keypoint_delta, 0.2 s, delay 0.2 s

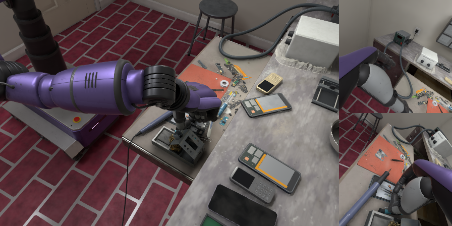R 92 736 549, 8 99 -7, 69 -1 72, 0, tips 30 67 195, 32 96 197, 12 76 119, -17 71 106, -38 71 96. L 204 475 1160, 16 61 -77, -96 -7 -25, 168, tips 26 18 216, 37 -182 218, 7 -183 219, -22 -184 213, -49 -181 180. Camera 743, 1 78 63, 100 -2 0

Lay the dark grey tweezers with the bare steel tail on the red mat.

R501482500499499501499499501t500502500i500498500m499501499r499502498l501500500 L500500500500500500500500500
